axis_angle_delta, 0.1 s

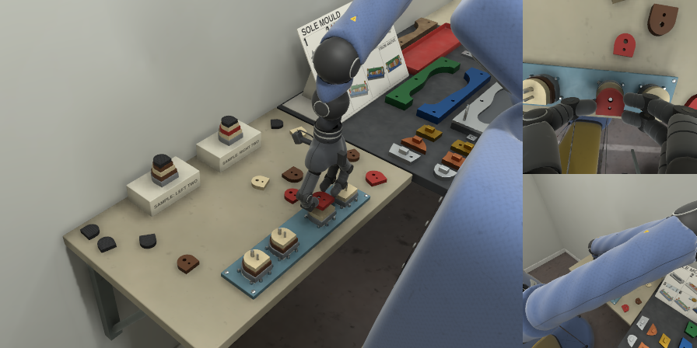R 501 -152 70, 0 -1 -100, 8 -100 1, 38, tips 0 -31 159, 15 29 160, -15 29 160. Base. Camera -119 675 967, 55 -55 -63, -71 -71 1

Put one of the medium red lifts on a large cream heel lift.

position: -0.1 0.1 -0.6; gripper: 2.3; thumb: 0.0 0.8 -0.3; index: 0.0 -0.6 -0.2; middle: 0.0 -0.6 -0.2
base: 0.0 0.0 0.0
